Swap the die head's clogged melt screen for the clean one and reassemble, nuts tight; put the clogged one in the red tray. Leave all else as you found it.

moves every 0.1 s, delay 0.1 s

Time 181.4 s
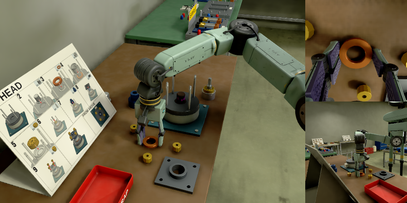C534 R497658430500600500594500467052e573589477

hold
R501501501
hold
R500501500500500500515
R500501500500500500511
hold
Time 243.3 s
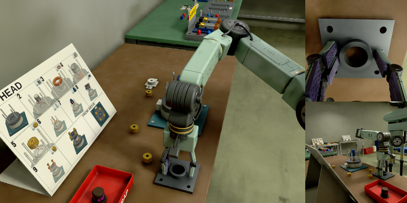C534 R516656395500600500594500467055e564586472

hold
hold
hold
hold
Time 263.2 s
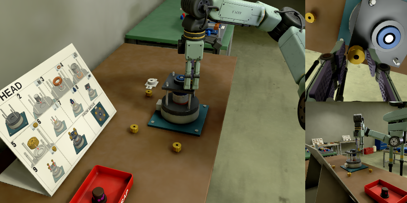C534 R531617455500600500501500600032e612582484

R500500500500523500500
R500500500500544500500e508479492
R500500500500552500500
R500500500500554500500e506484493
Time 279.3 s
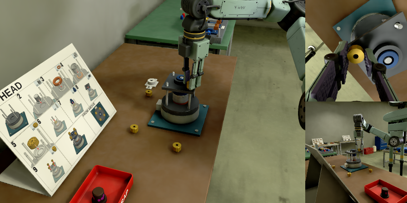C534 R531617455500600500441500581026e616571479

hold
hold
R501499499500501500514
R501499499500499500510
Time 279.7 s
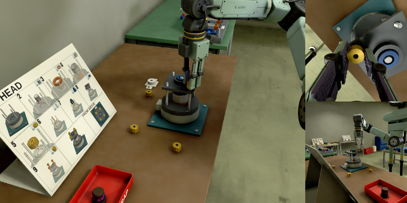C534 R531617455500600500442500581026e616571479

R501499499500479500500e495512506
R500499500500457500500
R499500501500448500500
R499501500500446500500e493516506
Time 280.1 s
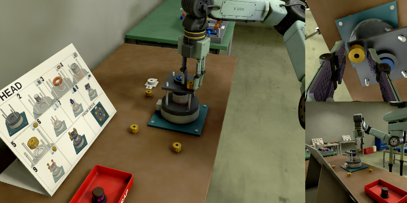C534 R531617455500600500409500542036e614578482

R500500500500445500500e496509503
R500500500500445500500e500500500
R500500500500445500500e500499500
R500500500500447500500e500498499
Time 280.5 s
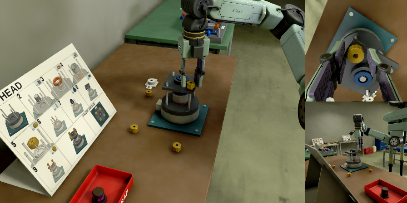C534 R531617455500600499404500472036e613579483

R500500500500447500500e501497499
R500500500500446501500e500501500
R500500500500446501500e500502501
R500500500500445500500e498503501
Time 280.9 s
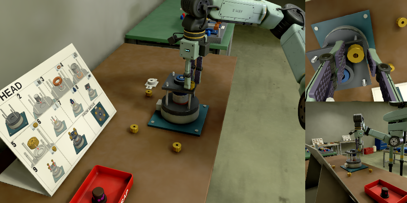C534 R531617454500600499454499411036e613579483

R500500500500446500500e500498499
R500500500500446500500e501500500
R500500500500446500500e500499500
R499500500500446500500e501497499
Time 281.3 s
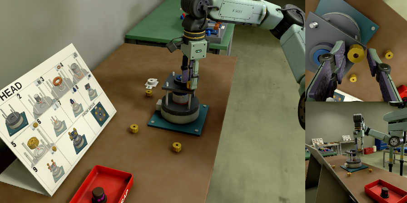C534 R531617455500600500533500406036e613579483

R500500500500445500500e500500500
R501500500500445500500e500502501
R500500500500445501500e499504501
R500500500500446501500e501499499
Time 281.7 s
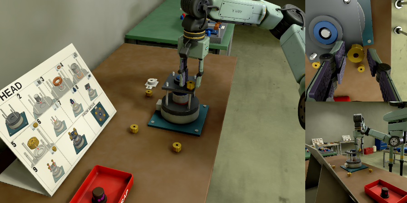C534 R531617455500600500595500470036e613580483

R500500500500447500500e500500500
R500500500500445500500e500499500
R500500500500445500500e501497499
R500500500500446500500e500500500
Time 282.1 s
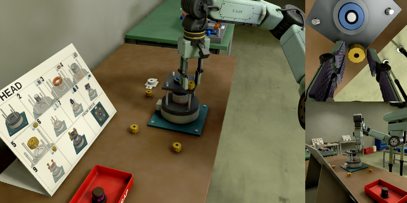C534 R531617455500600500588500548036e613579483

R500500500500445500500e500497499
R500500500500447500500e498503501
R500500500500445500500e498503501
R500500500500449500482e498504501
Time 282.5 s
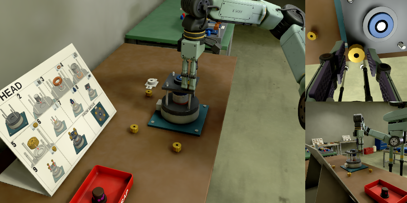C534 R531617454500600499535500594036e613580483

R500499501500469500500
R500500500500495500500
R500500500500523500500
R500500499500544500500e509478492
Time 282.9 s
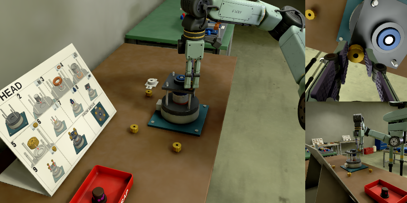C534 R531617455500600500505500600027e612581483

R500500499500552500500
R500500499500553500500
R500500499500553500500e504489495
R500500499500553500500e500500500
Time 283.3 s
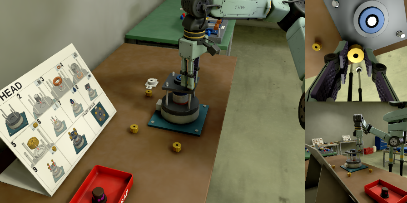C534 R531617455500600500573500568026e616571479

R500500499500554500500e500499500
R500500499500555500500e499501501
R499500499500553500500e499500500
R499500499500553500500e499500500
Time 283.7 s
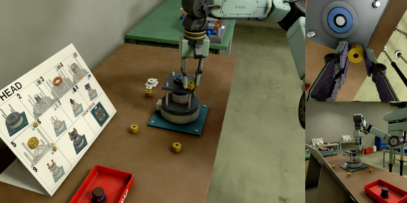C534 R531617455500600500599500484026e617571479

R499500499500554500500e498505502
R499500500499554500500e499502501
R499500500499553500500e500500500
R499500500500554500500e499501501
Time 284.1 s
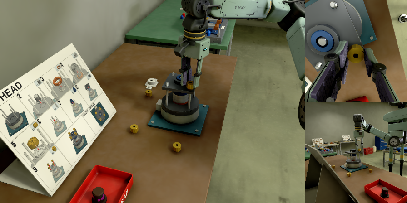C534 R531617455500600500564500423026e616571479

R499500500500554500500e500500500
R499500500500553500500e499501500
R499500500500554500500e500499499
R500500500500554500500e500499500
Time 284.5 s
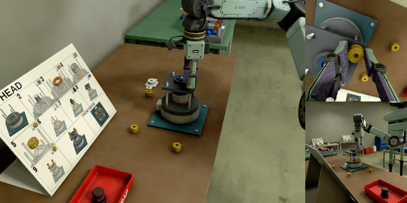C534 R531617455500600500490500401026e616571479

R500500500500555500500e499501501
R500500500500554500500e500499499
R500500500500554500500e500501500
R500500500500554500500e500499500
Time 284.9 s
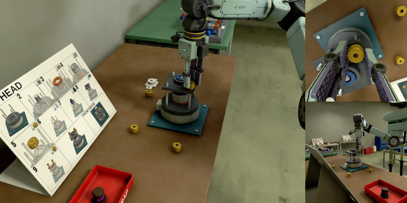C534 R531617455500600500421500439026e616571479

R500500500500554500500e500499500
R500500500500555500500e500500500
R500500500500554500500e501498499
R501500500500554500500e500500500
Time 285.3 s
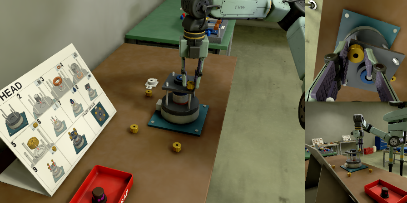C534 R531617455500600500401500516026e616571479

R501500500500553500500e501499499
R501499500500549500500e500501500
R501499500500532500500
hold
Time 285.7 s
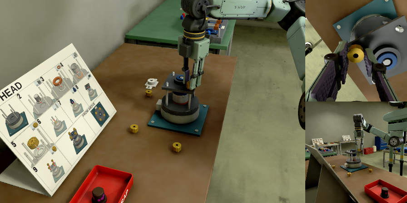C534 R531617455500600500438500579026e616570479

hold
R501499499500500500500
hold
R501499499500500500515
R501499499500500500511
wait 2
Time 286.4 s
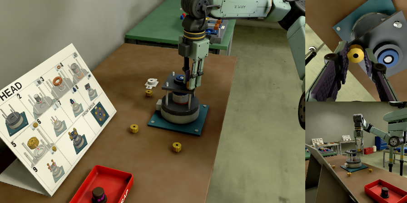C534 R531617455500600500442500581026e617570479

hold
R500500500
hold
hold
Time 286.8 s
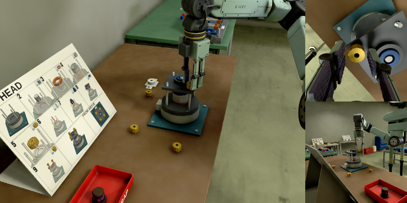C534 R531617454500600500442500581037e617570479

R500498500
R500491500
R500484501500498500500
R497485505500493500500
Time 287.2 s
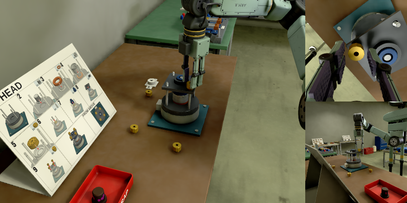C534 R531613455500600500441500581037e616568478

R492490511500487500512
R485494521500483500500
R479495528500481500500e479513506
R475497534500480500500
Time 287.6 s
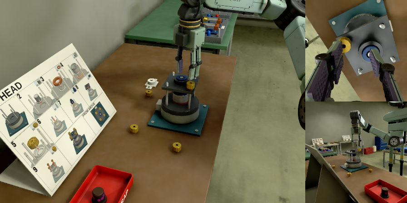C534 R526610462500600500426500567048e613570479

R474500535500481500500
R474503536501481500500
R474506536501481501500
R475509536501481501500
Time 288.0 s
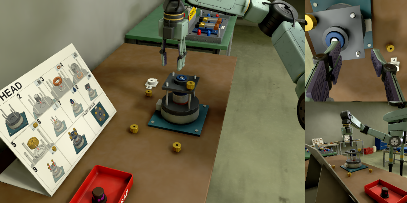C534 R515610477500600499410501543049e603575481

R476513535501481500500
R477518533501481501500
R477522531501481501500
R479528529501480501500
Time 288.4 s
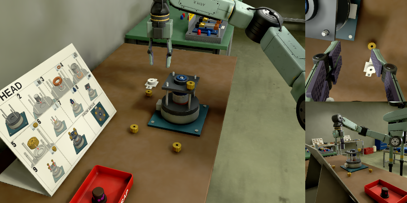C534 R505617494501600499401501512049e590582481

R481532525501480501500
R485536521501481501500
R489539516501481501500
R493541511501481501500
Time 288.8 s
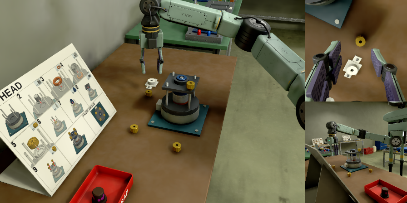C534 R499631502501600499401500486049e584588481

R495539507501482501500
R497533503501485501500
R499524501501490500500
R500512500500495500500
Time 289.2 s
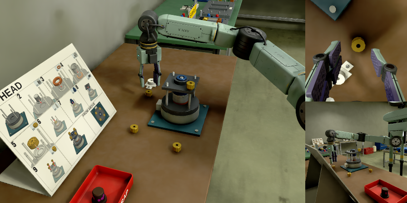C534 R497646505500600500407500462049e583597483

hold
hold
hold
R498507499
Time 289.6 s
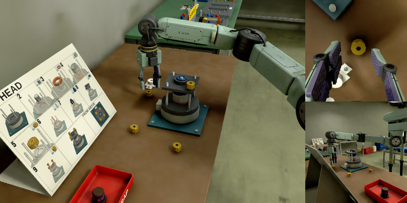C534 R497648505500600500408500460049e584598483

R496514498500500500489
R497517498
R499515498
R500509499
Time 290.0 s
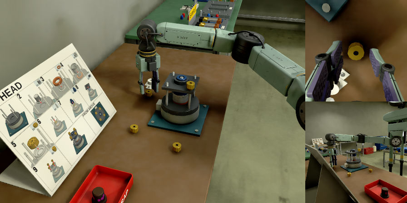C534 R496654504500600500408500460041e583601483

hold
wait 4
R500500500500500500480
hold
hold
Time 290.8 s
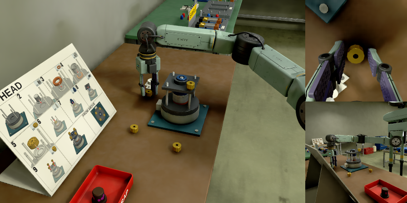C534 R496655504500600500408500460038e583602483

hold
hold
hold
hold
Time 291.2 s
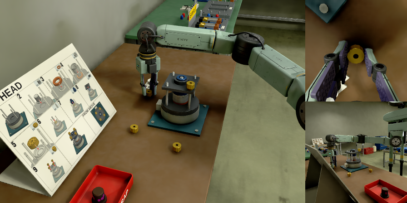C534 R496655504500600500408500460027e583602483

hold
R500497500
R500493500
R500486500
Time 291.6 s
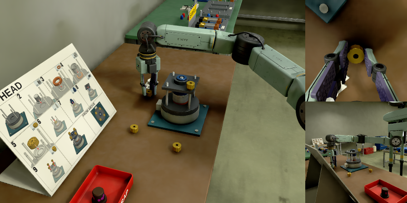C534 R496655504500600499408500460026e583602483

R500480500500500500490
R500478500
R499481500
R499486500
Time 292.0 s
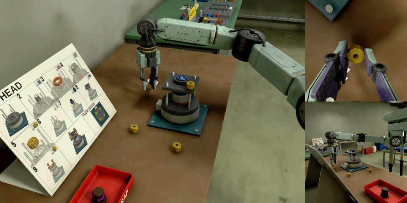C534 R496647504500600499408500460026e583598483

R500494500
hold
hold
hold
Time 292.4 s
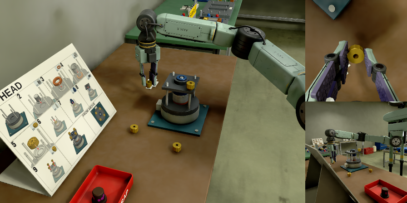C534 R496644504500600500408500460026e582596482

R500497500500492500500
R501493499500484500500
R502488498500482500500
R503484497500481500500
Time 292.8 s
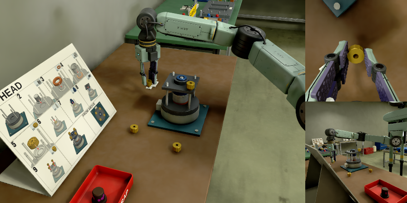C534 R496642504500600500416500446026e582595482

R506481495500481500500
R508479492500482500500
R510478490500481500500
R511478489500481500500e512483500
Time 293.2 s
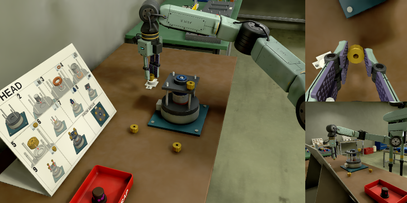C534 R499633501500600500434500425026e584592482

R512479489500481500500e512483500
R512478488500481500500e512487500
R513479487499481500500
R513480487499481499500
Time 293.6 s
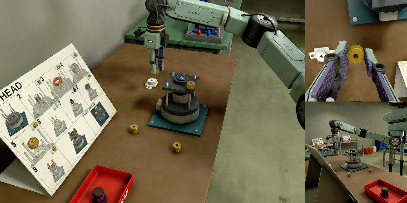C534 R504624496499600501458500409026e590585482

R514482487500481499500
R514482486500482500500
R514482487499482500500e513490499
R514482486499481500500e513482496
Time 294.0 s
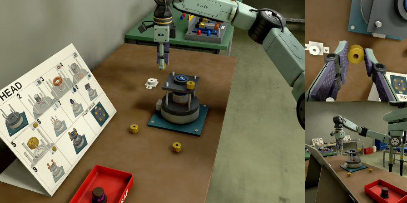C534 R510616490499600500486500401026e595582482

R514483486500482499500e513484496
R514483486500481500500e511490498
R513486488499481500500
R511489489499481499500
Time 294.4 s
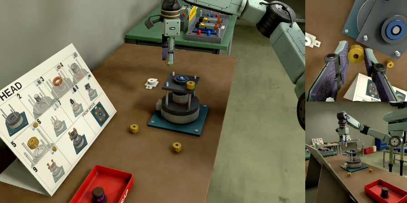C534 R516608483499600500518500402026e602576481

R508493492500482499500
R505497494500483500500
R503505497500489500500
R501511499500495500500
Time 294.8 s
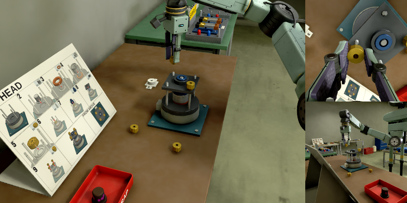C534 R519606480500600500539500408026e603576481

R500509500
hold
hold
hold
R500508500
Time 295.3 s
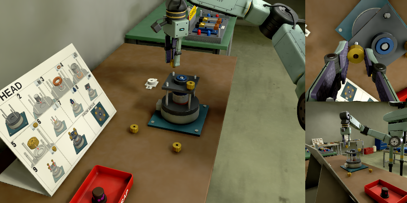C534 R519609480500600500541500409026e604578482

R500514499
R500511500
R500504500
R500504500
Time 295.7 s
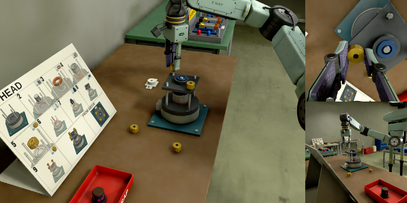C534 R519613480500600500541500409026e605580483

R500508500e503496499
R500508500e505492498
R500505500e504492498
R500502500e502496499
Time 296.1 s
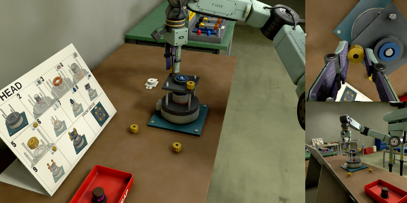C534 R519616480500600500541500409026e606579483

hold
hold
R500502500500522500500
R500502500500545500500
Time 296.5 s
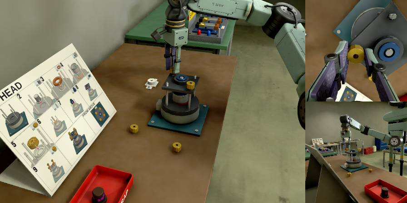C534 R519616480500600500541500409026e606578482

R501502500500553500500
R501502500500553500500
R501502500500555500500e502491496
R501502500500554500500e501498499
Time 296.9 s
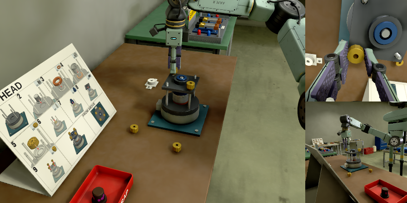C534 R519616480500600500471500404026e608572480

R501502500499555500500e501498499
R501502500499554500500e500502501
R501502499500553500500e500502501
R501501499499554500500e500504502
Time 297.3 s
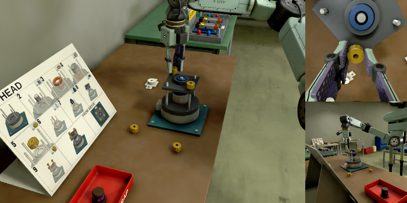C534 R519616480500600500411500454026e608571479

R501501499499554500500
R501501499499553500500e500502501
R501501499500553500500e500502501
R501501499499554500500e501496498
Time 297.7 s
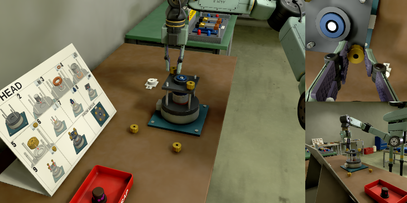C534 R519616480500600500409500541026e608571479

R501501499499555500500e501499500
R501501499500550500500
R501501499500532500500
hold
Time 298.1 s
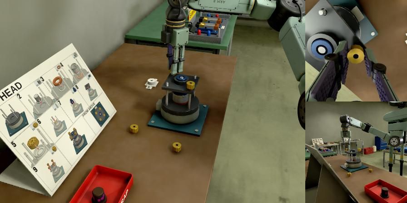C534 R519616480500600500460500592026e608568478

hold
hold
R501501499500502499514
R501501499500499499510
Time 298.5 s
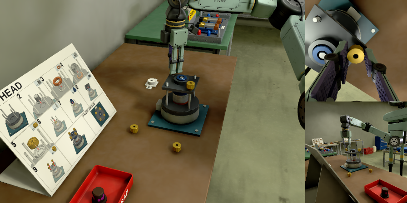C534 R519616480500600500465500594026e608568478

R501501499500479500500e499511505
R500501500500457500500
R499501500500448500500
R499500500500446500500
